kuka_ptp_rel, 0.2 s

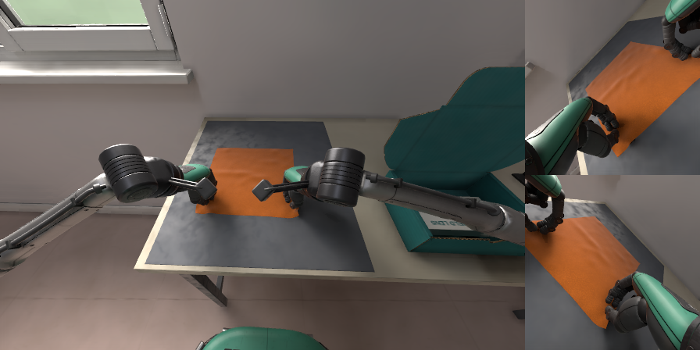R joints 74 44 -72 131 39 -87 66, 448 -49 13, -3 -1 -100, 97 23 -3, 3, tips 16 41 121, 23 59 123, 6 59 123, -9 40 63, -21 39 57. L joints 36 56 -31 138 40 -85 45, 445 167 13, -3 0 -100, -98 19 3, 2, tips 16 -44 120, 23 -60 123, 6 -62 123, -10 -40 63, -21 -40 58. Torso joints 159. Base. Head 3 34. Camera 190 5 395, 67 5 -74, 6 -100 -1

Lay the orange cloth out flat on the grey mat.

R: PTP_REL {A1 0.38, A2 -0.16, A3 0.58, A4 1.10, A5 0.30, A6 -1.47, A7 1.03}
R: GRIP(12.4)
R: SET_thumb({thumb_x 0.2, thumb_y 7.2, thumb_z -1.9})
R: SET_index({index_x -0.4, index_y -3.7, index_z -0.4})
R: SET_middle({middle_x -0.4, middle_y -3.8, middle_z -1.1})
L: PTP_REL {A1 0.40, A2 0.38, A3 0.79, A4 1.06, A5 0.85, A6 -1.11, A7 0.62}
L: GRIP(13.6)
L: SET_index({index_x 0.1, index_y 3.2, index_z 0.5})
L: SET_middle({middle_x -0.6, middle_y 3.9, middle_z 0.0})
SET_base({forward -0.4, left 0.0, turn_left 0.01})
